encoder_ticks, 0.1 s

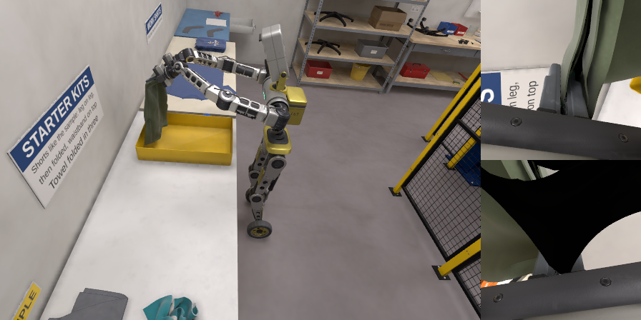R joints 95 15 -67 56 49 -59 -49, 738 -93 1280, 86 15 -48, 50 -7 86, 5. L joints 102 -2 -77 33 55 -54 -55, 756 28 1278, 86 -10 -50, -50 6 -86, 4. Torso joints 486. Base. Camera 359 1372 2010, -9 -72 -68, -99 2 11
3128,2217,1288,2682,2609,1375,1491,5,3204,2024,1170,2418,2671,1430,1420,4,486,0,0,2048

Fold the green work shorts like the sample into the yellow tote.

3128,2218,1288,2686,2606,1375,1494,2,3204,2025,1170,2422,2670,1429,1423,5,486,0,0,2048
